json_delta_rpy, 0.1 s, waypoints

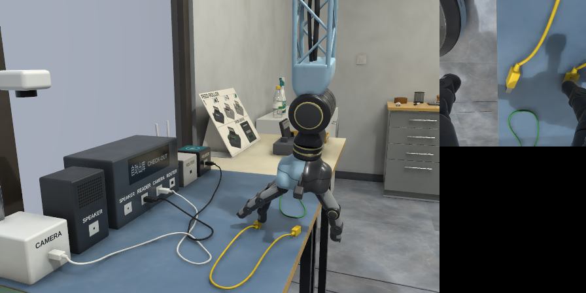R 517 -148 25, 6 -23 -97, 96 -25 12, 145, tips 0 -86 176, 30 124 157, 0 82 178, -30 119 162. Camera 603 678 382, 11 -97 -21, -99 -11 -1

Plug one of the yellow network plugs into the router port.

{"arm": {"position": {"x": -2.4, "y": 0.8, "z": -4.2}, "rotation": {"roll": 0.3, "pitch": 0.8, "yaw": 0.1}, "thumb": {"thumb_x": 0.0, "thumb_y": 0.4, "thumb_z": 0.1}, "index": {"index_x": 0.0, "index_y": 0.4, "index_z": 0.7}, "middle": {"middle_x": 0.0, "middle_y": 0.6, "middle_z": 0.1}, "ring": {"ring_x": 0.0, "ring_y": 5.6, "ring_z": -5.6}}}
